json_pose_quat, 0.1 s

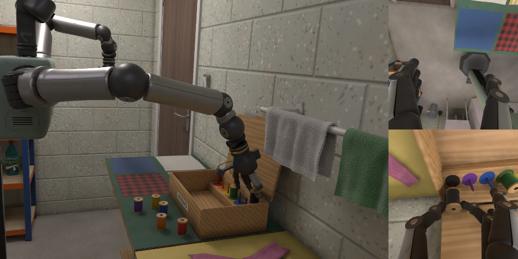R 753 -440 128, 43 0 -90, 1 100 0, 26, tips 0 -22 145, 23 78 145, 0 21 146, -23 79 145. L 374 422 342, 0 0 -100, 0 -100 0, 126, tips 0 76 145, 23 -74 147, 0 -74 147, -23 -74 147. Base. Camera 205 -1332 527, 34 92 -20, 94 -33 6
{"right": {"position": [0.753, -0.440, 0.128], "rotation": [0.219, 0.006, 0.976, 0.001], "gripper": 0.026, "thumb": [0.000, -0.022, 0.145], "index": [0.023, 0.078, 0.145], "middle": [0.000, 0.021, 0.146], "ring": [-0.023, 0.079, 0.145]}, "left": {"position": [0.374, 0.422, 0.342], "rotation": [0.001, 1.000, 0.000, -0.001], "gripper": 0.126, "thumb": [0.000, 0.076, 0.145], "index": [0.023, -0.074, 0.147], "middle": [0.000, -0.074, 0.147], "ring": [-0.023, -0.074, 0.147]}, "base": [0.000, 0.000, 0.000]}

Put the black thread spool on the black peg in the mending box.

{"right": {"position": [0.752, -0.440, 0.122], "rotation": [0.219, 0.005, 0.976, 0.000], "gripper": 0.012, "thumb": [0.000, -0.015, 0.142], "middle": [0.000, 0.009, 0.142]}, "left": {"rotation": [0.001, 1.000, 0.000, 0.000]}}
